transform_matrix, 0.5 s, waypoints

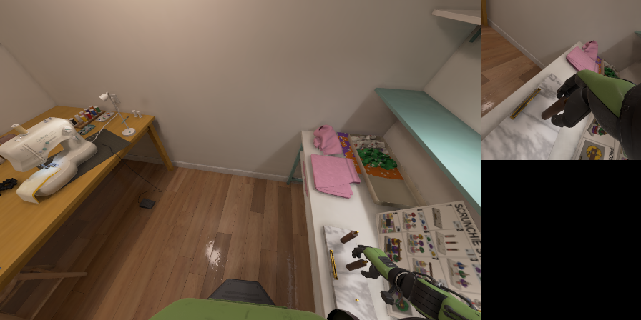R 281 -438 867, 1 0 -100, 100 6 1, 39, tips 15 20 124, 23 74 125, 7 74 125, -10 40 66. Base. Head 5 48. Camera 129 6 1583, 67 6 -74, 9 -100 0
matrix: -0.056 0.998 0.009 0.281 0.998 0.056 0.003 -0.438 0.003 0.009 -1.000 0.867; gripper: 0.039; thumb: 0.015 0.020 0.124; index: 0.023 0.074 0.125; middle: 0.007 0.074 0.125; ring: -0.010 0.040 0.066
base: 0.000 0.000 0.000
head: 0.086 0.837

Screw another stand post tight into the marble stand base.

matrix: -0.055 0.998 0.011 0.281 0.998 0.055 0.004 -0.438 0.003 0.011 -1.000 0.867; gripper: 0.028; thumb: 0.015 0.024 0.123; index: 0.023 0.072 0.125; middle: 0.007 0.072 0.124
head: 0.087 0.840
